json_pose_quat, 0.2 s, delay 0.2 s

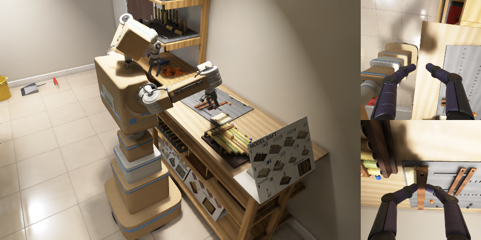R 487 -186 128, 32 3 -95, -8 100 0, 13, tips 0 -14 145, 0 16 146. L 310 291 189, -4 7 -100, 99 16 -3, 20, tips 0 19 146, 0 -18 146. Base. Camera -390 -1187 1010, 42 68 -60, 85 -53 1
{"right": {"position": [0.487, -0.186, 0.128], "rotation": [0.160, -0.041, 0.986, 0.008], "gripper": 0.013, "thumb": [0.000, -0.014, 0.145], "index": [0.000, 0.016, 0.146]}, "left": {"position": [0.310, 0.291, 0.189], "rotation": [0.036, -0.646, -0.762, -0.012], "gripper": 0.020, "thumb": [0.000, 0.019, 0.146], "index": [0.000, -0.018, 0.146]}, "base": [0.000, 0.000, 0.000]}

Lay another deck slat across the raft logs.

{"right": {"position": [0.448, -0.286, 0.131], "rotation": [0.154, -0.031, 0.988, 0.005], "gripper": 0.000, "thumb": [0.000, 0.014, 0.128], "index": [0.000, -0.026, 0.119]}, "left": {"position": [0.310, 0.290, 0.189], "rotation": [0.036, -0.646, -0.762, -0.013]}}
